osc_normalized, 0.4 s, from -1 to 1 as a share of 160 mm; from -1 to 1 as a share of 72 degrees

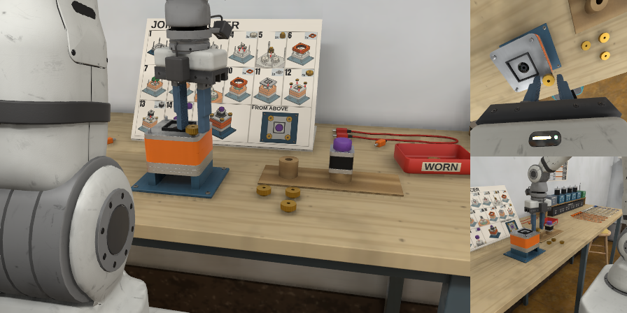R 460 9 124, 0 0 -100, -30 -96 0, 32. Base. Camera -222 -220 334, 91 21 -35, 22 -97 -1

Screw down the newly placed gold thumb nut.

[0.002, 0.000, -0.018, 0.000, 0.000, 0.000, 0.51, 0.000, 0.000, 0.000]
